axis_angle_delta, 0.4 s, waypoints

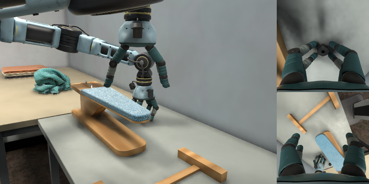R 444 -77 1010, 0 0 -100, -95 33 0, 112, tips 18 -66 131, 19 66 131, -19 66 131, -19 -66 131. L 575 204 798, 0 0 -100, 96 26 0, 30, tips 19 23 131, 19 -23 131, -19 -23 131, -19 23 131. Base. Camera 269 -561 1115, 34 91 -25, 94 -34 1

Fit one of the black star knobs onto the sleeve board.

right position: 0.0 0.0 0.0; thumb: 0.0 0.0 0.0; index: 0.0 0.0 0.0; middle: 0.0 0.0 0.0; ring: 0.0 -0.1 0.0
left position: 0.0 0.0 -0.1; rotation: -0.15 -0.96 -0.25 0.1; gripper: 2.1; thumb: 0.0 -0.4 0.0; index: 0.0 0.5 0.0; middle: 0.0 0.4 0.0; ring: 0.0 -0.5 0.0
